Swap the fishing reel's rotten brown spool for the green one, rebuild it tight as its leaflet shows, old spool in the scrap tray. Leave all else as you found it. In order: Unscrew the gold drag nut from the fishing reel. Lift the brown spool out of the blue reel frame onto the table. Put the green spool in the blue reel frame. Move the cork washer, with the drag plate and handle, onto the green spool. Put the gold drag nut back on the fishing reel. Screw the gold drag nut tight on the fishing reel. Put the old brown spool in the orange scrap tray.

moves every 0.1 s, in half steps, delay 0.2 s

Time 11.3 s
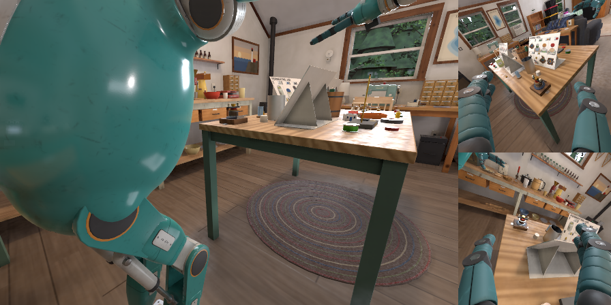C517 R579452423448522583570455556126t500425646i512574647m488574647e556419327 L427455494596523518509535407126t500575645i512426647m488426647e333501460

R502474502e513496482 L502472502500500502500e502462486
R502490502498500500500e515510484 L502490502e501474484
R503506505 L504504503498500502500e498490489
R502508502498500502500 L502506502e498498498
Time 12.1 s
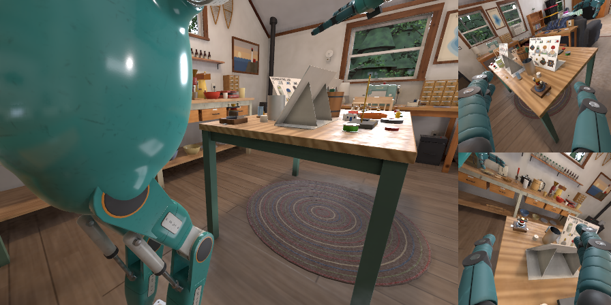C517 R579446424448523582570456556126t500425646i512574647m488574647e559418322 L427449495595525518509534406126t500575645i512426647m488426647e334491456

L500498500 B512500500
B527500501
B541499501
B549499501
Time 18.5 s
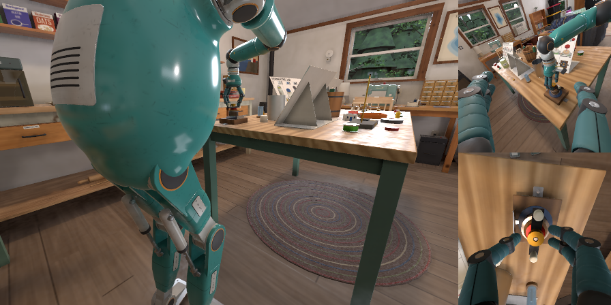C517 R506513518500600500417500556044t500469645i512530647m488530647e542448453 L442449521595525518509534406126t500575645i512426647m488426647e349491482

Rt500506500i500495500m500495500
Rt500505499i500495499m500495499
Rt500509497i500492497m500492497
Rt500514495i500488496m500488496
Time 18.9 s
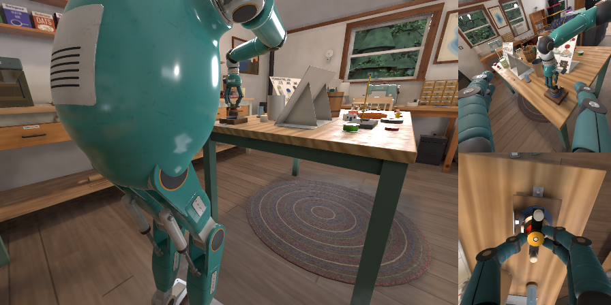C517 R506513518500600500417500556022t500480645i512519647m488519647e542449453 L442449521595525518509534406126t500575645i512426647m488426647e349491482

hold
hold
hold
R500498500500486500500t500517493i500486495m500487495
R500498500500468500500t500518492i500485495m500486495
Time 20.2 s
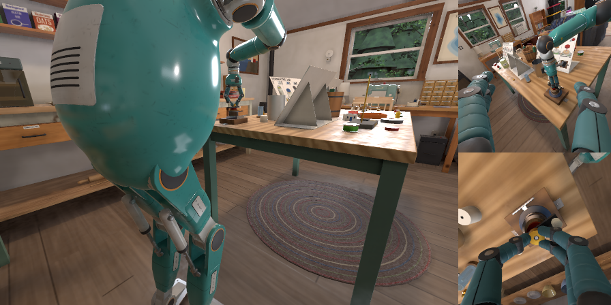C517 R507512519500600501406500465013t500484644i512514646m488515646e542447453 L442449521595525518509534406126t500575645i512426647m488426647e349491482

R501506496498394500500t500509497i500495498m500495498
R501506496500394498500
R501506496500394498500t500509497i500496499m500495499
R503508496498394498500m500496499
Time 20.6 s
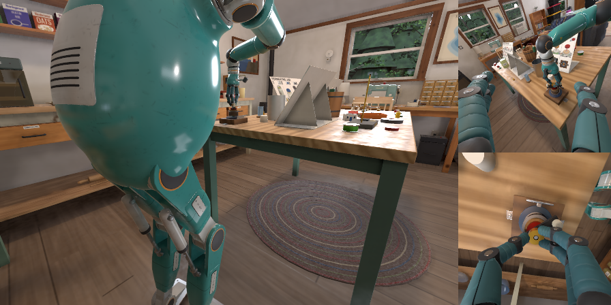C517 R506512519500600500460500408013t500483645i512513646m488514646e541447453 L442449521595525518509534406126t500575645i512426647m488426647e349491482

R503508496498394500500
R505508497500392500500t500509497
R505508497500394500500i500496498
R504508499500394500500
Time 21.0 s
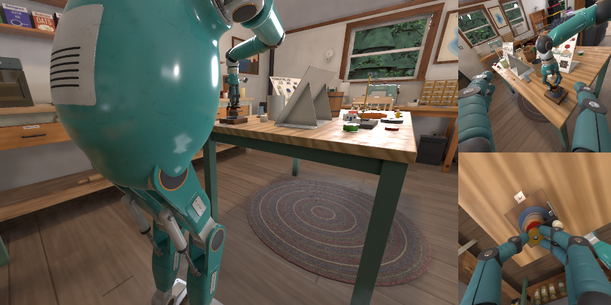C517 R506512519500600500539500408015t500483645i512514646m488515646e541447454 L442449521595525518509534406126t500575645i512426647m488426647e349491482

R504508499498394500500t500509497i500496499
R504508499500394500500
R506508499500394500500
R506508499500394500500
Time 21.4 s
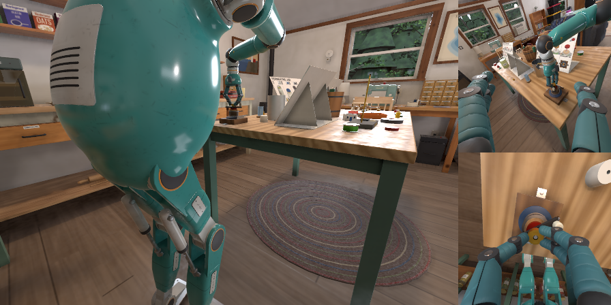C517 R505511519500600500593500464015t500483645i512515646m488515646e541447454 L442449521595525518509534406126t500575645i512426647m488426647e349491482

R506508501498394498500
R506508501498392498500
R506508501498394500500
R506508501498394500500t500508498i500496499m500495499
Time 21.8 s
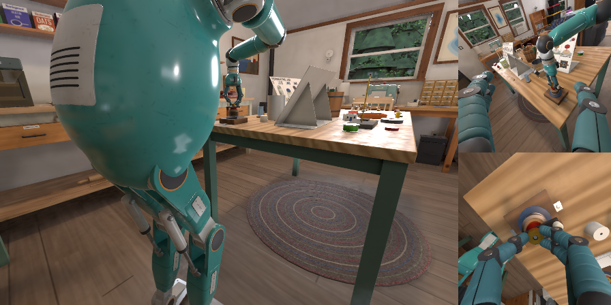C517 R505511518500600500590500543015t500482645i512515647m488515646e542446453 L442449521595525518509534406126t500575645i512426647m488426647e349491482

R504508501500394500500
R504508501500394500500t500508497
R504504503500394498500t500504499i500498499m500498499
R504504503498402498500t500501500i500501500m500501500
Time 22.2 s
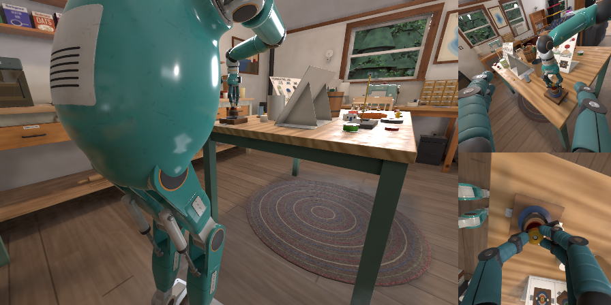C517 R506512518500600500531500595013t500484645i512514646m488514646e542447453 L442449521595525518509534406126t500575645i512426647m488426647e349491482

R502504502498440498500t500501500
R502504502500478500500t500503499i500498499m500499500
Rt500505498i500496498m500497499
Rt500507497i500494498m500496499
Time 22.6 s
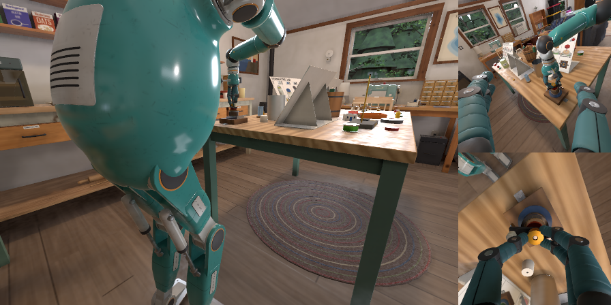C517 R506512518500600500465500594017t500482646i512516647m488515646e542446453 L442449521595525518509534406126t500575645i512426647m488426647e349491482

Rt500506498i500496499m500497499
R502504500500502500500t500502500i500499500m500499500
R502504500500504500500t500499500i500501500m500501500
R500504500500508500500t500497500i500502500m500503500
R500504500500520500500t500496500i500504500m500504500
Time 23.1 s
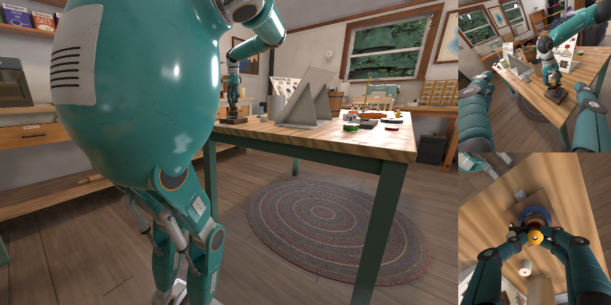C517 R506512518500600500465500593017t500481646i512516647m488515646e542446453 L442449521595525518509534406126t500575645i512426647m488426647e349491482

R500504500500554500500t500495500i500505500m500506500
R500504500500590500500t500493501i500507500m500509501
R500504500500608500500t500492500i500508500m500509500
R500504500500610502500t500491501m500510501
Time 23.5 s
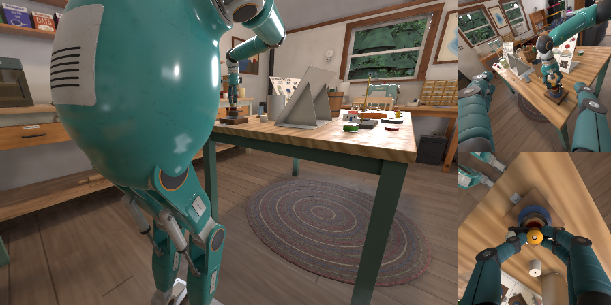C517 R506512519500600500503500600021t500480645i512518646m488518646e542446453 L442449521595525518509534406126t500575645i512426647m488426647e349491482

R498504500502610502500t500490501i500509501m500510501
R498504500502610500500t500490502i500509502m500511502
R498506502500610500500t500490502i500509502m500511502
R500506502500610500500t500489502m500511502
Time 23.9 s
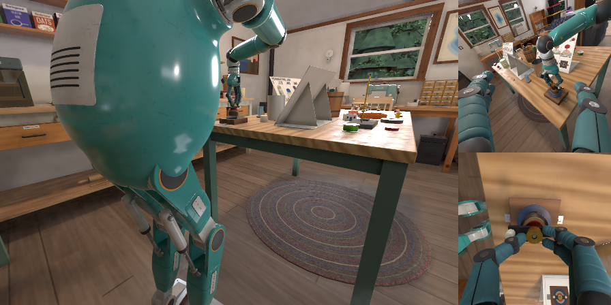C517 R506512518500600500568500573025t500478644i512521646m488520645e542446453 L442449521595525518509534406126t500575645i512426647m488426647e349491482

R500506502502610500500i500509501m500512502
R499506504502612500500t500488502
R501506504500612502500t500488502i500509501m500513502
R501506504500612502500t500487503i500509502m500513503
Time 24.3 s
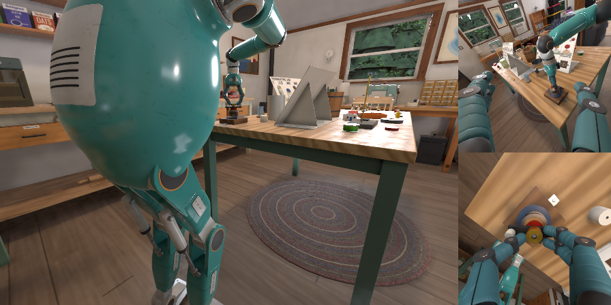C517 R506511518500600500600500500026t500478644i512522646m488521645e542446453 L442449521595525518509534406126t500575645i512426647m488426647e349491482

R503508505500610500500t500486503m500513503
R503508505502610500500m500513503
R506508503502612500500t500485503m500513503
R508508503500612500500t500485503m500513503
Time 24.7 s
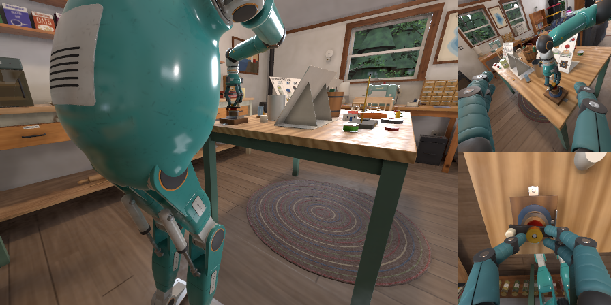C517 R505511518500600500568500427028t500478644i512524646m488522646e541447453 L442449521595525518509534406126t500575645i512426647m488426647e349491482

R510510504500612500500t500485502m500513502
R510510502500612500500t500486502m500513502
R512508500500612500500i500505501
R512508498500612500500t500501500i500500499m500502500
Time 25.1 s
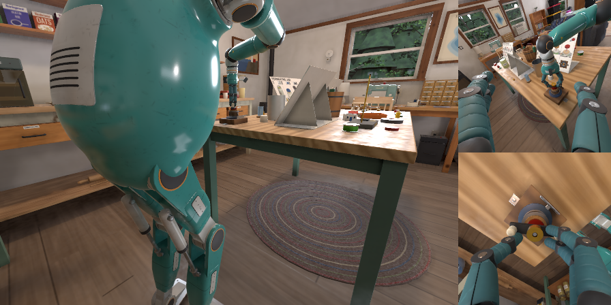C517 R505511519500600500493500400037t500471646i512526647m488524647e541447454 L442449521595525518509534406126t500575645i512426647m488426647e349491482

R511508496500612500500t500511497i500495498m500495498
R509508493500612500500t500517495i500490497m500491497
R509506493500612500500t500518495i500490498m500490497
R509504493500612500500i500492498m500492498
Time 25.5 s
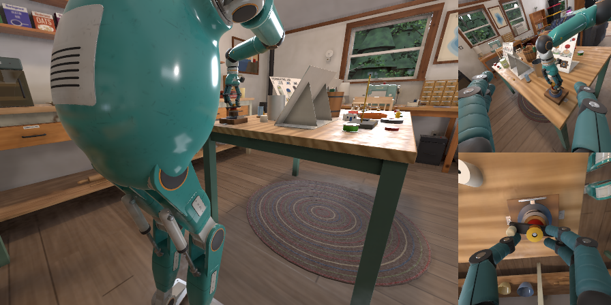C517 R505512519499600500422500438033t500472646i512524646m488521646e541447454 L442449521595525518509534406126t500575645i512426647m488426647e349491482

R503502496500610500500t500508498i500494499m500494499
R500502498500604500500i500493499m500493499
R500502498500566500500
Rt500508498
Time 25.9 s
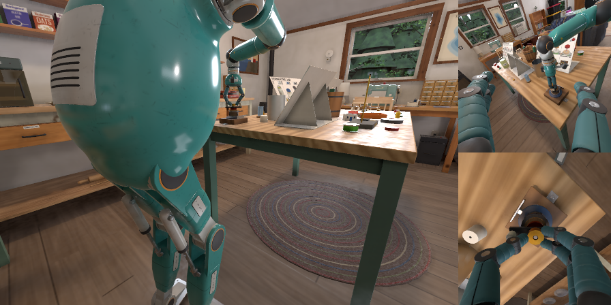C517 R506512519500600500401500515018t500482643i512518645m488516645e542447453 L442449521595525518509534406126t500575645i512426647m488426647e349491482

Ri500493498m500493498
hold
Rt500509497i500492498m500492498
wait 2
R500504498500456500500
R500504498498408500500
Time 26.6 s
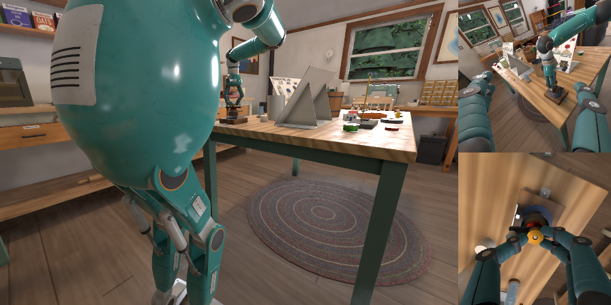C517 R506512519500600500406500533017t500482644i512517645m488515645e542447453 L442449521595525518509534406126t500575645i512426647m488426647e349491482

R500502498498392500500
R500502498498390500500
R500502498500390498500
R502504498500390498500
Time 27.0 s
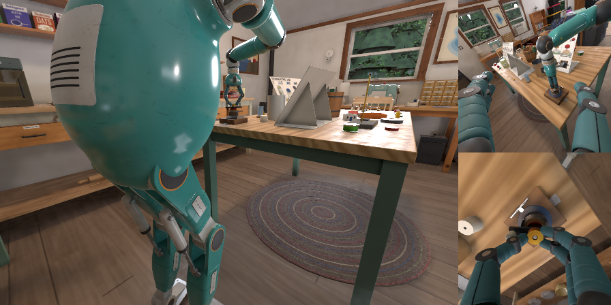C517 R506512519500600500402500480017t500482644i512517646m488514645e542447453 L442449521595525518509534406126t500575645i512426647m488426647e349491482

R503504496498392498500
R502502498498390498500
R504502499498390500500
R504502499500390500500
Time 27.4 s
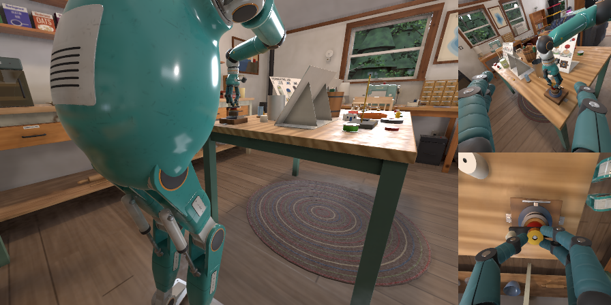C517 R506512519500600500449500414017t500481644i512517646m488514645e542447453 L442449521595525518509534406126t500575645i512426647m488426647e349491482

R504504499500390498500
R504504499500390498500
R504502499500390498500
R504502501500390498500
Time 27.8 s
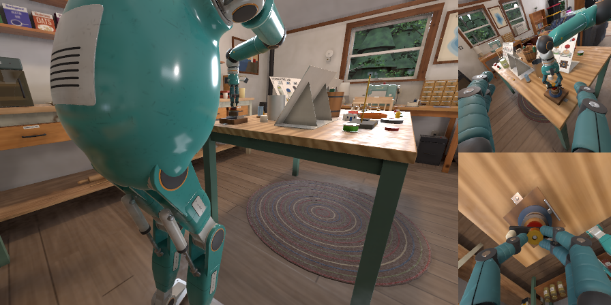C517 R506512519500600500529500404017t500481644i512517646m488514645e542447453 L442449521595525518509534406126t500575645i512426647m488426647e349491482

R504502501498392498500
R504502501498390498500
R504504501500390500500
R504504501500392500500
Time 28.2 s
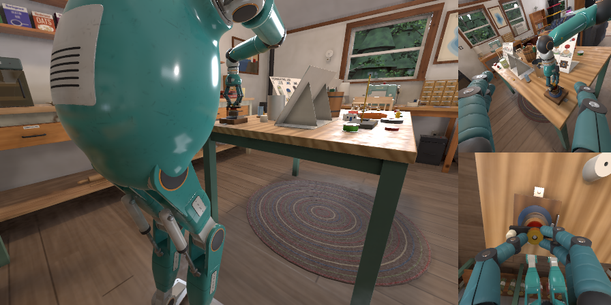C517 R506512518500600500590500457017t500481644i512517646m488514645e542447453 L442449521595525518509534406126t500575645i512426647m488426647e349491482

R504502503500392498500
R502502502500392498500
R502502502500392500500
R502502502498390500500
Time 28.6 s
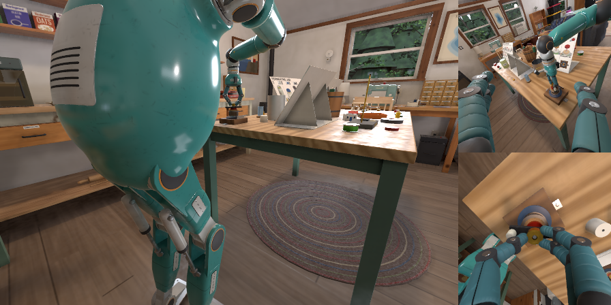C517 R506512518500600500592500538017t500481644i512517646m488513645e542446453 L442449521595525518509534406126t500575645i512426647m488426647e349491482

R502502502500390498500
R500502500500390500500
R500502500500392500500
R500502500498398500500t500508497i500495498m500496498
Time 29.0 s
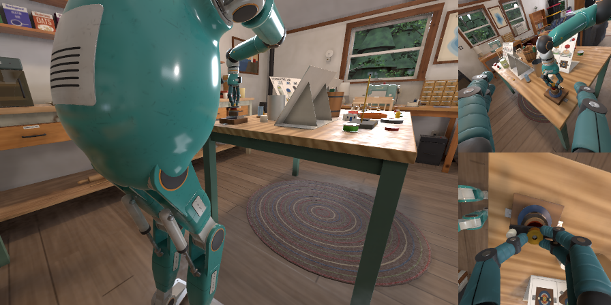C517 R506512518500600500534500594017t500481644i512517646m488513645e542446453 L442449521595525518509534406126t500575645i512426647m488426647e349491482

R500502500498438500500t500503499i500498499m500499499
Rt500499500i500501500m500501500
R500502500500504500500t500497500i500502500m500502500
R500502500500518500500t500496500i500503500m500503500
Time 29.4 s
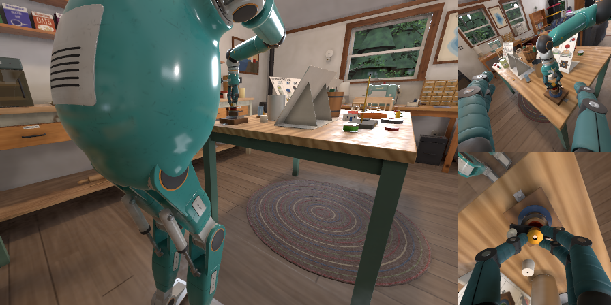C517 R506512518500600499467500595017t500481644i512518646m488514645e542446453 L442449521595525518509534406126t500575645i512426647m488426647e349491482

R498502500500554500500
R498502500502588500500m500503500
R498502500502604500500t500498501
R498502500500608500500t500498501
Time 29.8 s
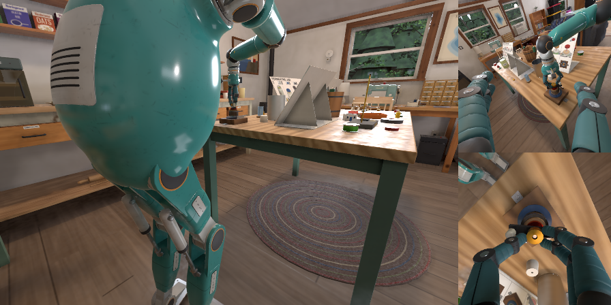C517 R506512519500600500486500599022t500479644i512520646m488516645e542446453 L442449521595525518509534406126t500575645i512426647m488426647e349491482

R498502500500608502500t500497501m500503501
R500502500502608502500
R500502502502608500500
R500502502500608500500m500503501
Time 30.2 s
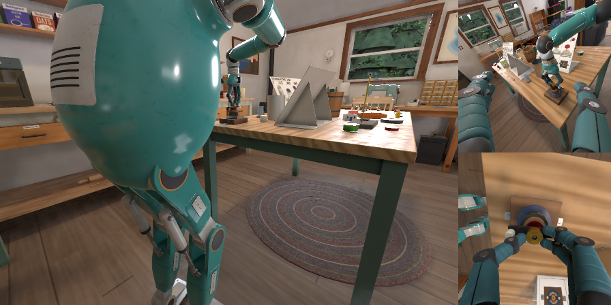C517 R506512518500600500562500578023t500478644i512521646m488516645e542446453 L442449521595525518509534406126t500575645i512426647m488426647e349491482

R500502502500608500500t500497500m500504501
R500502502500608500500i500501500
R500502502502608500500
R502502502502608500500t500496501m500504502
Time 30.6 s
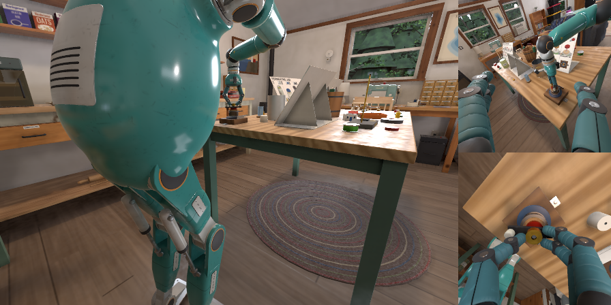C517 R506512518500600500600500508024t500478644i512520646m488517645e542446453 L442449521595525518509534406126t500575645i512426647m488426647e349491482

R502502502502608500500m500504502
R502502502500608500500i500502501
R504502503500608502500m500504501
R504502503502608500500
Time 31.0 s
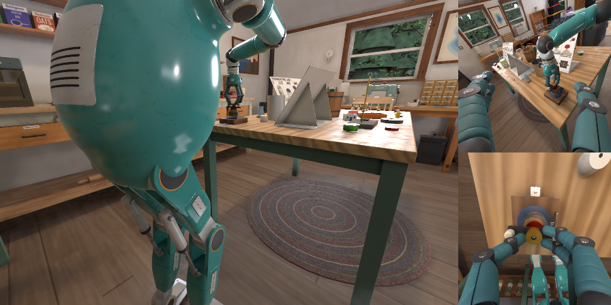C517 R506512518500600500574500432024t500478644i512520645m488517646e542446453 L442449521595525518509534406126t500575645i512426647m488426647e349491482

R504504503502608500500m500504501
R504504503500608500500m500505501
R506504501500608500500
R506504501500608500500
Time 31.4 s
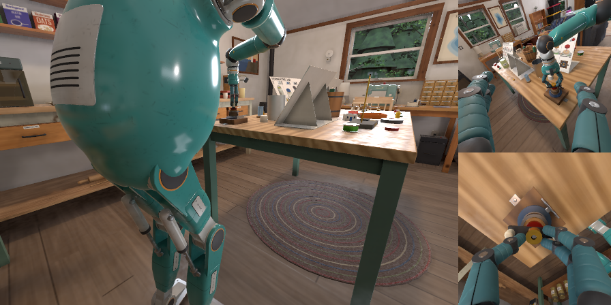C517 R505512518500600500501500400024t500477644i512521646m488517646e542447453 L442449521595525518509534406126t500575645i512426647m488426647e349491482

R506504501500610500500t500496502
R506504499500610500500
R504504499502608500500
R506504499500608500500t500499502i500498501m500500502
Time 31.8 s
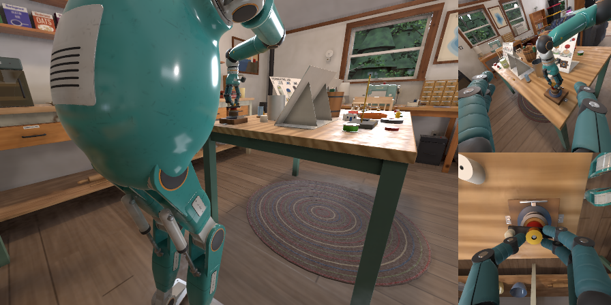C517 R505512519500600500420500440025t500477644i512521646m488517646e541447453 L442449521595525518509534406126t500575645i512426647m488426647e349491482

R504504499500608500500t500502501i500496501m500498501
R502504498500602500500t500503501m500497501
R502504498500564500500t500499500i500494500m500494500
Ri500494500m500494500
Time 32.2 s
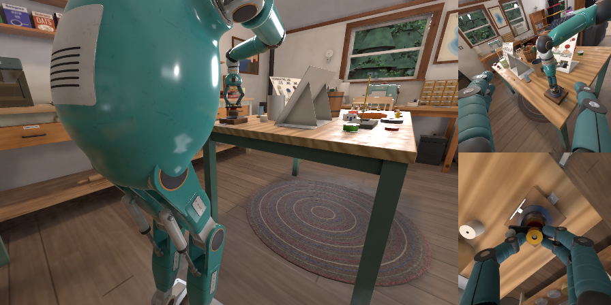C517 R506511519500600500400500508023t500478645i512520647m488517647e541447453 L442449521595525518509534406126t500575645i512426647m488426647e349491482

Rt500501500i500499500m500499500
Rt500507498i500497498m500497498
Rt500512496i500494497m500495497
Rt500515495i500490496m500491496
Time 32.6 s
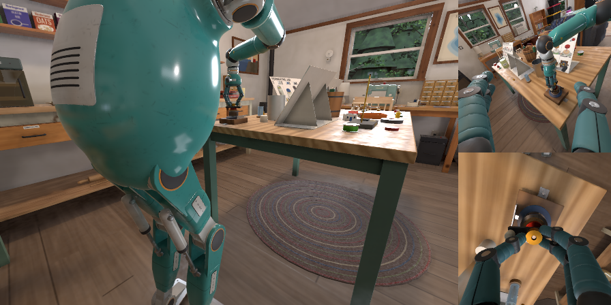C517 R506512519500600500406500535019t500479645i512516647m488514647e541447453 L442449521595525518509534406126t500575645i512426647m488426647e349491482

Rt500513495m500490496
hold
hold
R500500498500456500500
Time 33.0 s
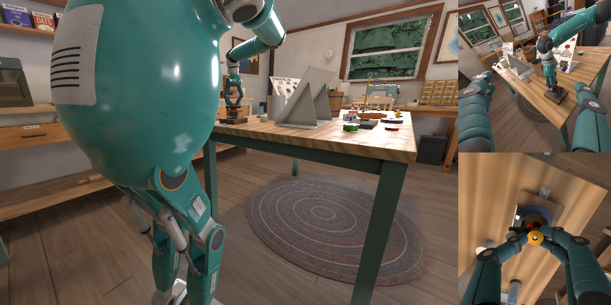C517 R506512519500600500406500535016t500482645i512516647m488514646e541447453 L442449521595525518509534406126t500575645i512426647m488426647e349491482

R500500498500414500500t500507498i500493498m500493498
R500500500500400500500t500508497m500492497
R500500498500398498500t500509497i500492497m500491497
R500500498500398498500t500511496i500491497m500490497
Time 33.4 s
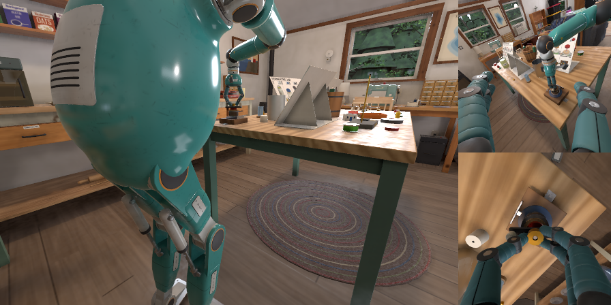C517 R506512519500600500400500504016t500482645i512516647m488514646e542447453 L442449521595525518509534406126t500575645i512426647m488426647e349491482

R502502498498398498500i500490496m500490496
R502502498498398498500t500512496
R502500498498398498500i500491497
R502500498498398500500
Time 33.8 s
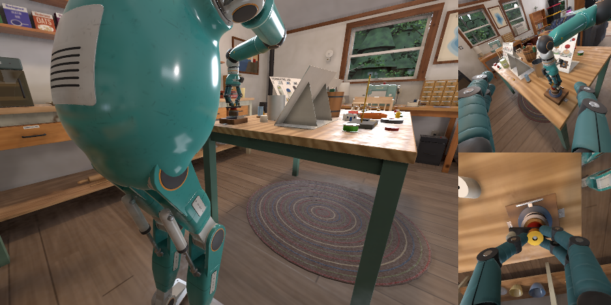C517 R506512519500600500426500433016t500482645i512516646m488514646e542447453 L442449521595525518509534406126t500575645i512426647m488426647e349491482

R502500498500398500500
R502500498500400498500
R504500501500398498500
R504502501498398498500
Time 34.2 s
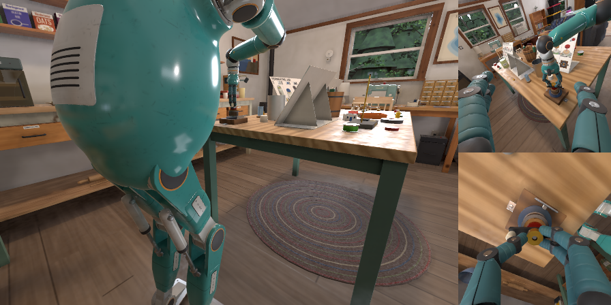C517 R506512519500600500494500400016t500481645i512515646m488514646e542447453 L442449521595525518509534406126t500575645i512426647m488426647e349491482

R504502501498398498500
R504500501500398500500
R504500501500398500500
R504502501500398498500
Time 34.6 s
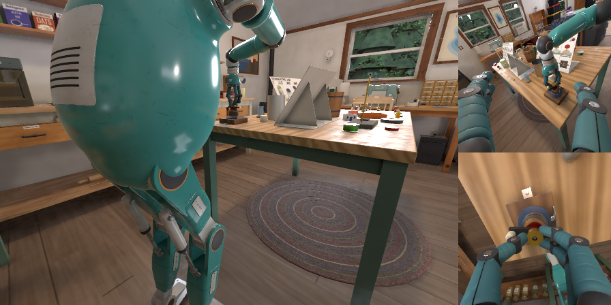C517 R506512519500600500566500425016t500481645i512515646m488514646e541447453 L442449521595525518509534406126t500575645i512426647m488426647e349491482

R504500501500398498500
R504500501498398498500
R504500501498398498500
R502500500500400500500
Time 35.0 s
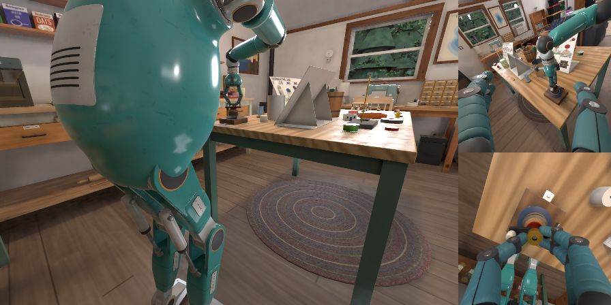C517 R506512518500600500600500492016t500481645i512515646m488514646e542446453 L442449521595525518509534406126t500575645i512426647m488426647e349491482

R502502500500400500500
R502502500500398500500
R502500500500398498500t500511495i500493497m500492497
R502500500500398498500t500513495i500492497
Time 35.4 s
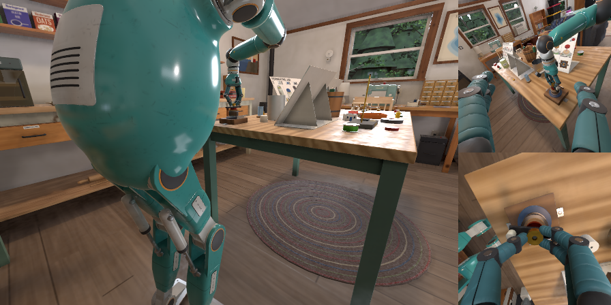C517 R506512518500600500577500564016t500481645i512515646m488514646e542446453 L442449521595525518509534406126t500575645i512426647m488426647e349491482

R502500500498398498500t500511496i500493498m500493498
R502500500498398500500t500509497i500494498m500494498
R502500502500406500500t500507497i500495498m500495498
R502502502500442500500t500502499i500498499m500498499
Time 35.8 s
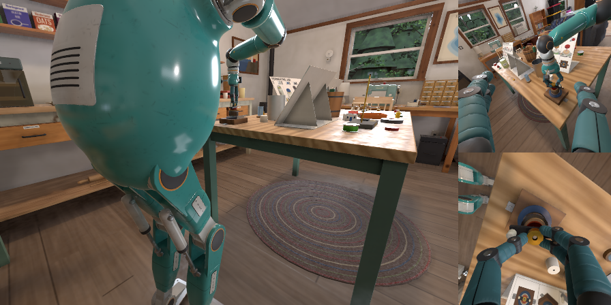C517 R506512518500600500510500600016t500482645i512516646m488514646e542446453 L442449521595525518509534406126t500575645i512426647m488426647e349491482

Rt500499500i500501500m500501500
R500500500500504500500t500498500i500502500m500502500
R500500500500520500500t500497500i500503500m500504500
R500502500500554500500t500496500i500504500m500505500
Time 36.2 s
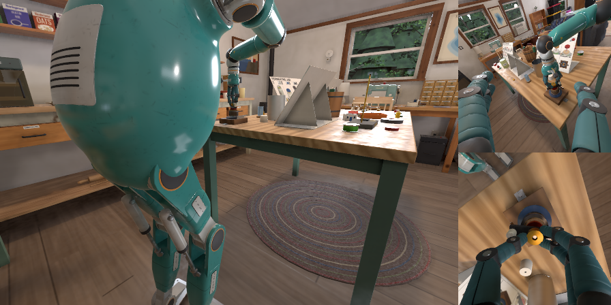C517 R506512519500600500465500594017t500481645i512516647m488514646e542446453 L442449521595525518509534406126t500575645i512426647m488426647e349491482

R500502500500588500500t500494500i500506500m500509500
R498500500500604500500t500494500m500509500
R498500500502608502500t500493501i500505500m500510501
R498502500502608502500t500493501i500505500m500509501
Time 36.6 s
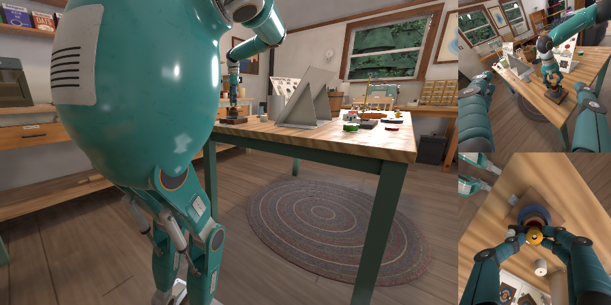C517 R506512519500600500505500600023t500478645i512520646m488518646e542446453 L442449521595525518509534406126t500575645i512426647m488426647e349491482

R498504500500606500500t500492501m500509501
R496504501500606500500t500492502i500505501
R498504502502608502500t500491502m500509502
R498504502502608502500t500498501i500501500m500503501
